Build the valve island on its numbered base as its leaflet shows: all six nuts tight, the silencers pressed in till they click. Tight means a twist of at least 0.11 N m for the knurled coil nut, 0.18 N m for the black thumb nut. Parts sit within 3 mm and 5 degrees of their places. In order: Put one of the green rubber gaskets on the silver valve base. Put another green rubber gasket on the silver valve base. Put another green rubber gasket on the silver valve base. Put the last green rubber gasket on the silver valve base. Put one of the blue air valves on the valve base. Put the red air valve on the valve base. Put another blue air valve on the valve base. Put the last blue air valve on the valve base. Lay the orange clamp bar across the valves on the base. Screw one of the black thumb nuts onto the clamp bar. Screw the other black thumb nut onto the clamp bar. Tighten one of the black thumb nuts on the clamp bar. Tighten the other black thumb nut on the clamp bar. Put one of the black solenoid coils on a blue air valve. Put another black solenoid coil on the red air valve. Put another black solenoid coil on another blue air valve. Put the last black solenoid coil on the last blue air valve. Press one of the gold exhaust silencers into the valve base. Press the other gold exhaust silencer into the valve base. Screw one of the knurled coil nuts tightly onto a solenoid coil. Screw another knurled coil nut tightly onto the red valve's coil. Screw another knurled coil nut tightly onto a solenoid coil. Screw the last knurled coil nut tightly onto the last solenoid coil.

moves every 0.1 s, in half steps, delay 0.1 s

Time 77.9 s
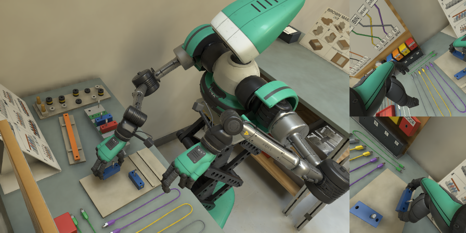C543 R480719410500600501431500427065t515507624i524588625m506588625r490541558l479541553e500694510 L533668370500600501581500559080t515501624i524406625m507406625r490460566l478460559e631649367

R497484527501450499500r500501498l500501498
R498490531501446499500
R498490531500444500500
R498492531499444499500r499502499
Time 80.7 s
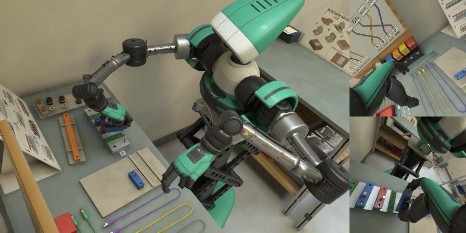C543 R477707452500600501591500542065t515507624i524588625m506588625r490543556l478542551e486659514 L532668370500600501581500559080t515501624i524406625m507406625r490460566l478460559e631649367

R499514523501460499500e500472500
R499532514500472500500e500490497
R500548506e502496496
R501550501500496500500e502496493
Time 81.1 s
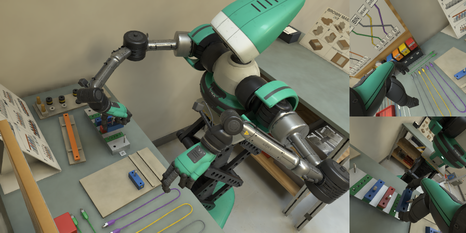C543 R477715456500600501580500560065t515507624i524588625m506588625r490543556l478542551e486655514 L533668370500600501581500559080t515501624i524406625m507406625r490460566l478460559e631649367

R500538500e502498493
R500520500e500500494
R500508500t502515499e500498497
hold
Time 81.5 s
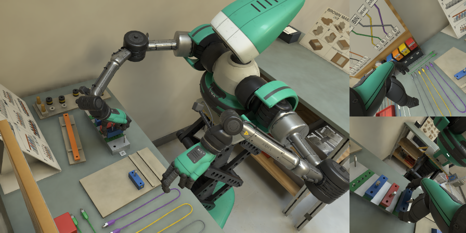C543 R477719456500600501580499560065t515507624i524588625m506587625r490543556l478542551e486655513 L533669370500600501581500559080t515501624i524406625m507406625r490460566l478460559e631649367

hold
hold
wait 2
Rt499515499m499492500
hold
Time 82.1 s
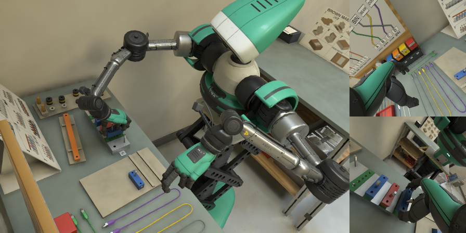C543 R477719456500600501580500560065t516507624i524588625m506587625r490543556l478542551e486655513 L533668370500600501581500559080t515501624i524406625m507406625r490460566l478460559e631649367

hold
R501498499
R503498497501498501500
R503500497
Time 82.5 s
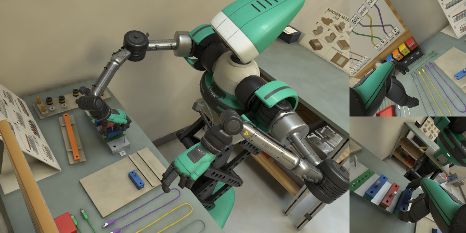C543 R477719455500600501580500560065t515507624i524588625m506588626r490543556l478542551e486655512 L533668370500600501581500559080t515501624i524406625m507406625r490460566l478460559e631649367

R501500499501498501500
R501504499
R500508500
R500514500
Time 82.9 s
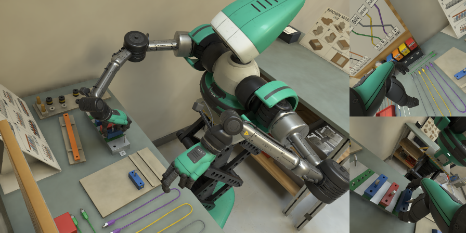C543 R477719455499600502579500561065t515507624i524588625m506588626r490543556l478542551e486655512 L533668370500600501581500559080t515501624i524406625m507406625r490460566l478460559e631649367

R500516500
R500514500
R500510500
hold
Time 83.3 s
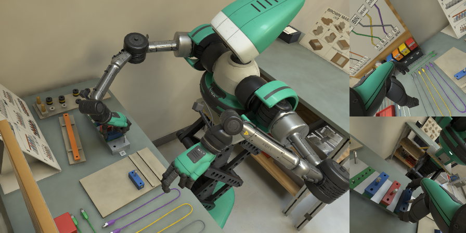C543 R477723455499600502579500561065t515507624i524588625m506588626r490543556l478542551e487657511 L533668370500600501581500559080t515501624i524406625m507406625r490460566l478460559e631649367

hold
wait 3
Rt500508500i500496500m500496500
Rt500499500i500499500m500499500
Ri500501500m500501500
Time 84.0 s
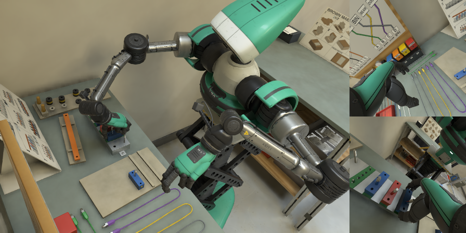C543 R477723455499600502579500561066t515507624i524588625m506588626r490543556l478542551e487657511 L533668370500600501581500559080t515501624i524406625m507406625r490460566l478460559e631649367

Rt500499500i500502500m500502500
Rt500499500i500503500m500503500
Rt500498500i500503500m500503500
R501498501t500494500i500504500m500504500r500498504l500499503
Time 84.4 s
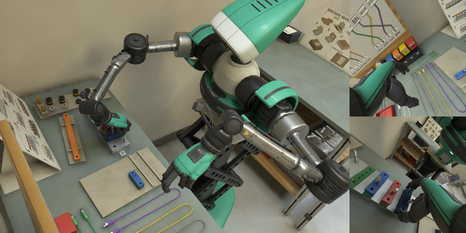C543 R477723455499600502579500561071t515505624i524590625m506590626r490543556l478542551e487657511 L533668370500600501581500559080t515501624i524406625m507406625r490460566l478460559e631649367

Rt500495500r500499504
R500496500r500498507l501498506 Lt500497500i499503500m500503500
R500490500 L497504503500506500500t500492500i499509500m500508500
R500480503500504500500r500500503l500500503 L495508507500516500500t500488500i500512500m500512500
